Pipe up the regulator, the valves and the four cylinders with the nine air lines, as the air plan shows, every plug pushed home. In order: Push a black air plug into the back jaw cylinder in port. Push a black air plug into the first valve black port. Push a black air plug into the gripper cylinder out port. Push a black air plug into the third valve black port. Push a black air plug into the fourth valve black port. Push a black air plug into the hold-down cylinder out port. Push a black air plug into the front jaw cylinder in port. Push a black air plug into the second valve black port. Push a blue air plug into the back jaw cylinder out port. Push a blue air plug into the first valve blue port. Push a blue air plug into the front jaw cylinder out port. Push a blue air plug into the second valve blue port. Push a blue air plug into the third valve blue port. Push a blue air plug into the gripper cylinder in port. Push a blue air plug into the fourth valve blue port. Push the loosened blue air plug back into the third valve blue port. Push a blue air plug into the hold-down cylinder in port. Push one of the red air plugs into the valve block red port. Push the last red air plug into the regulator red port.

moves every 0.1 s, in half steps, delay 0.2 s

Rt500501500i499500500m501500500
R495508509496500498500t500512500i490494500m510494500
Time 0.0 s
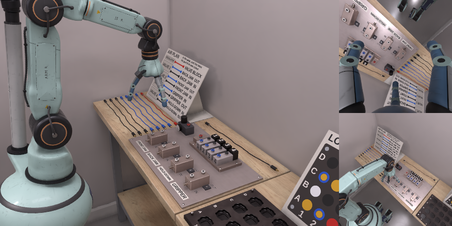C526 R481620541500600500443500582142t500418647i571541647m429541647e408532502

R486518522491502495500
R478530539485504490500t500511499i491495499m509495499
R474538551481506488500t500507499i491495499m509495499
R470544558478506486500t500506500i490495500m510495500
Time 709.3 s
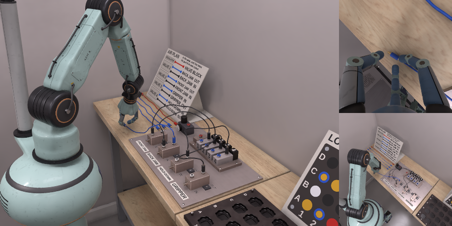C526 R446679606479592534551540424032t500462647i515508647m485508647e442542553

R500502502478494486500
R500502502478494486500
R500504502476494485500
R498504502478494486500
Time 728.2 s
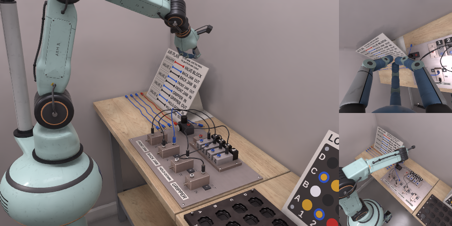C526 R522590572530574560466567434006t500484648i507504646m492505646e425517508

Rt500489500
hold
hold
Rt500498500
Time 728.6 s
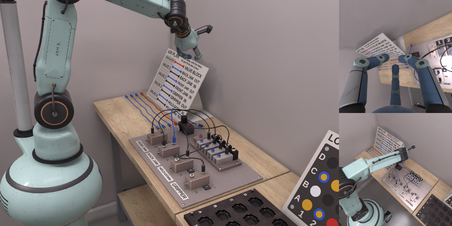C526 R522590572530574560466567434025t500472646i515508647m486508646e425517508

hold
hold
R502506502493488493500
R505512506486474481500
R509520509481460472500
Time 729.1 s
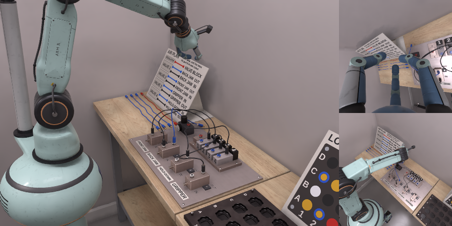C526 R522590572530575559470566431028t500468647i515509647m486508646e426517508

R509522511476448466500
R512522513476444464500
R512522513476442464500
R510522513476444464500
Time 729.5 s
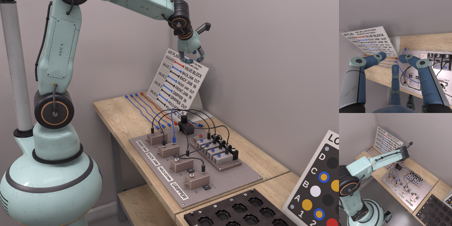C526 R525595574526578557518554418028t500468647i515509647m486508646e430519510

R508520513476442464500
R507522511476440464500
R509522511478440466500
R509524511478442466500
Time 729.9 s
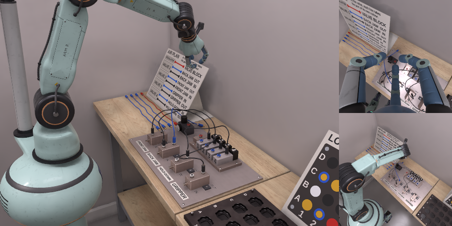C526 R526600577523581553564528429028t500468647i515509647m486508646e435521513

R509524511478440466500
R507522511478440468500
R507522511480440468500
R505524511480438468500
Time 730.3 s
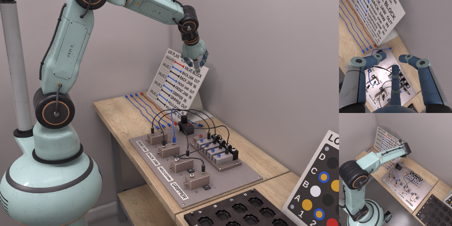C526 R528605579521584550591503458028t500468647i515509647m486508646e440523515

R505526511481438470500
R507524511481438470500
R507524511481436470500
R507524511481436472500
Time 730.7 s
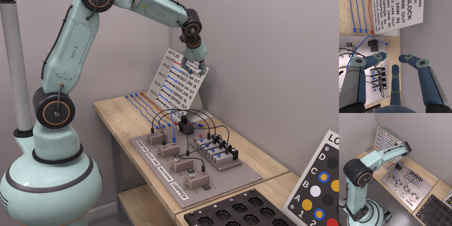C526 R529610581518587547597477504028t500468647i515509647m486508646e444526518

R507522511483438472500
R505524509483436472500
R503522510483436472500
R503522510483436474500
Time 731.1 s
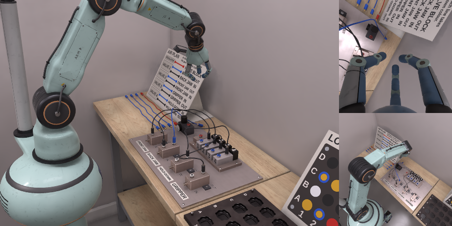C526 R531616584515589542573461557028t500468647i515509647m486508646e448529521

R505524509483436474500
R505524509483434474500
R503524510483434476500
R503524510483434478500
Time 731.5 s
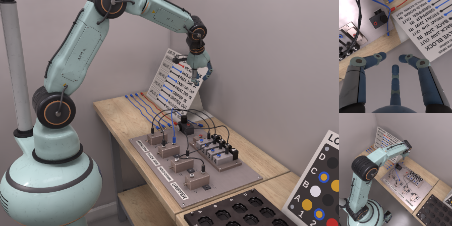C526 R532620585514591538534459585028t500468647i515509647m486508646e451532524

R503524510483434478500
R503526510483434478500
R503524510485434477500
R503526510485432477500
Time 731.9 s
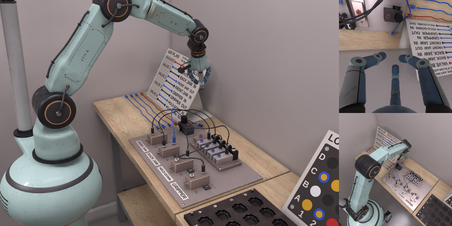C526 R532626587511594533483469594028t500468647i515509647m486508646e455535528

R505526509486432479500
R505526509484432482500
R503526510484432482500
R501526508486430481500
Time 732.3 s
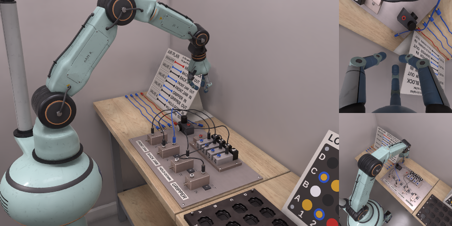C526 R533632590510596527430487570028t500468647i515509647m486508646e458538531

R501524508486432481500
R501526508486432483500
R501526508486432485500
R501526510486430485500
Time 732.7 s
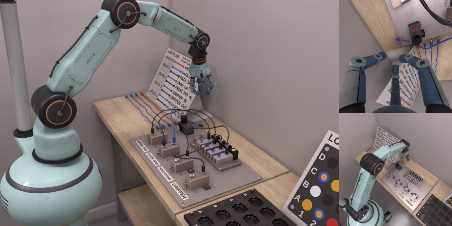C526 R534638591510597522404504526028t500468647i515509647m486508646e460542534

R501524508486434485500
R499520506489446489500
R500516504491462493500
R500518504496480496500
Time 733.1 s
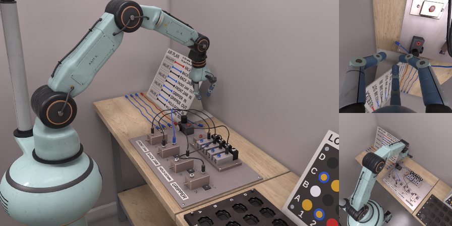C526 R533642593509598518402512485028t500468647i515509647m486508646e462545537

R499524506
R499536506
R499544508
R499546508
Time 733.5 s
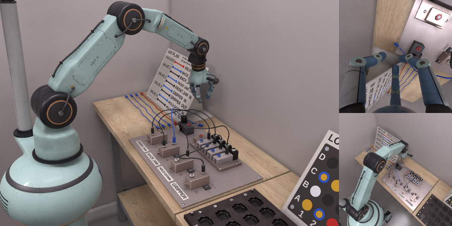C526 R533648594509598516404513476028t500468647i515509647m486508646e463548539

R497548510
R499548510
R499548508
R501548508
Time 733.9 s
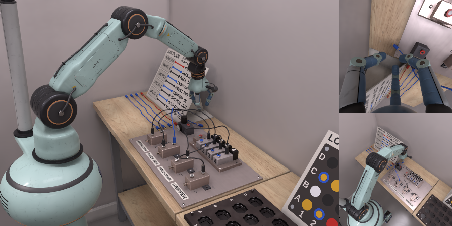C526 R533659596509598516404513476028t500468647i515509647m486508646e466553542

R499548508
R499548510
R499546508
R499538506
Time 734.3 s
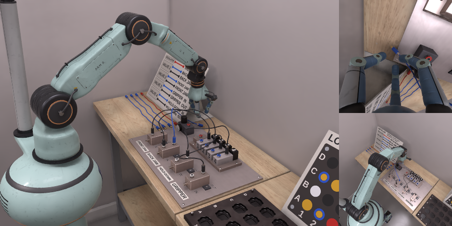C526 R533668598509598516404513476028t500468647i515509647m486508646e468559545

R498524504
R500512502
hold
hold
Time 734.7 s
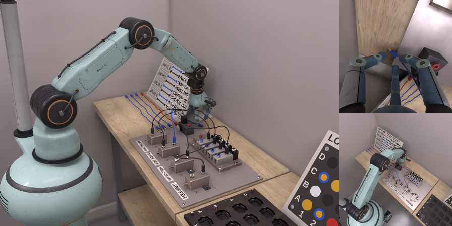C526 R533674599509598516404513476028t500468647i515509647m486508646e470562547

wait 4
R498502500
R496506500
R494510501
R494512503500498500500
R496512502
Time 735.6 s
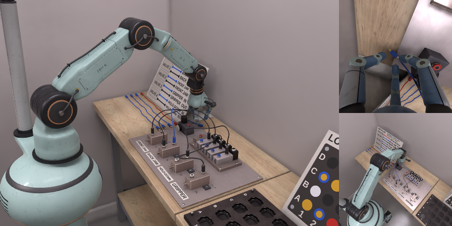C526 R532675599510598517404513476028t500468647i515509647m486508646e470562547

R496512502498498500500
R496512502
R498512502
R500512502
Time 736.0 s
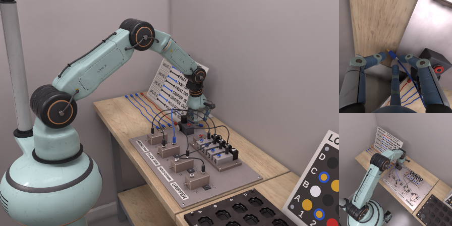C526 R531677599509598516404513475028t500468647i515509647m486508646e470564548

R500512502
R500508500
R500506500
hold
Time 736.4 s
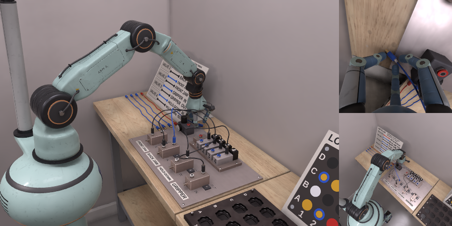C526 R531680600509598516404513475028t500468647i515509647m486508646e471565548

R500502500
hold
hold
hold
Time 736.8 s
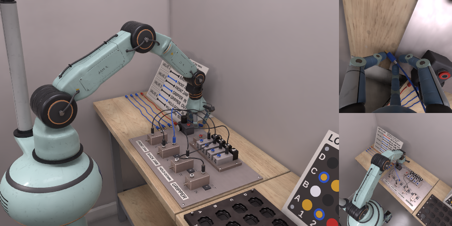C526 R531681600509598516404513475028t500468647i515509647m486508646e471566548

hold
R500502498
hold
hold
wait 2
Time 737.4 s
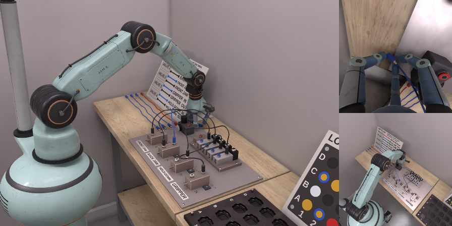C526 R531681600509598516404513475028t500468647i515508647m486508646e471566548

hold
Ri493496500m507496500
hold
Ri493496500m507496500
Ri494497500
hold
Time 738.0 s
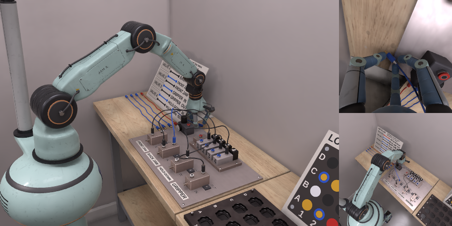C526 R531681600509598516404513475019t500468647i509505647m491505647e471566548

Ri494497498m504499499
Ri494497497m506499499
Ri493497496m508499498
Ri493498495m509499497
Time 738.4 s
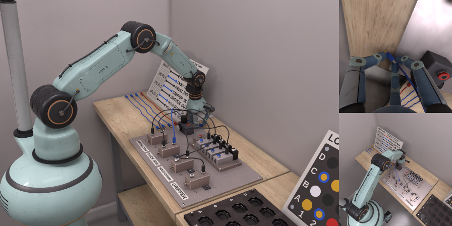C526 R531681599509598516404513475017t500468647i508504648m491504647e471566548

Ri494500496m509500496
Ri495502497m507500496
Ri500502500m501500498
Ri501501501m499500500
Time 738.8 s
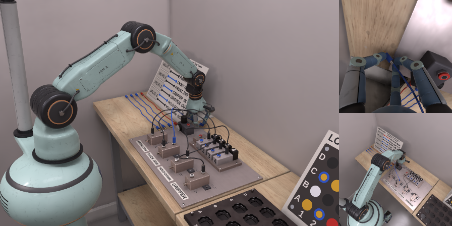C526 R531681600509598516404513475013t500468647i506503645m496504646e471566548

Rm498499500
hold
hold
R502498500502500496500
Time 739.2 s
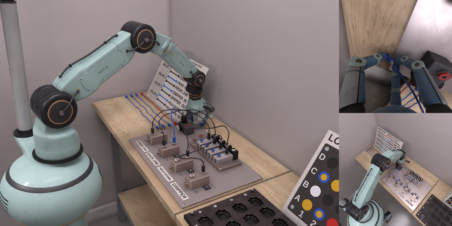C526 R531681600509598516404513475016t500468647i507504646m493504646e471566548

R502498502501500494500
R502496502501502490500
R502494500501502488500
R502494500501502488500
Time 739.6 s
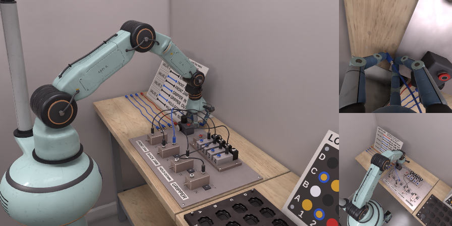C526 R532681600512598516405516475016t500468647i507504646m493504646e470564548

R502494500503502488500
R504494502503500488500
R504494502501500488500
R502496502501502488500
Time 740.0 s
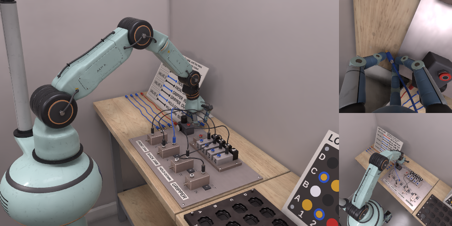C526 R533679600523596518406527477016t500468647i507504646m493504646e468561548

R502496504501502488500
R504496504501502488500
R504498502503502488500
R502498502503500490500
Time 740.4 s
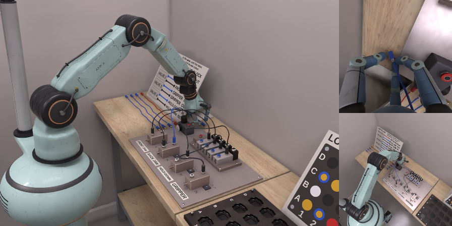C526 R534678600530594518409534478016t500468647i507504646m493504646e466559549

R500496502501500492500
R500498502
hold
hold
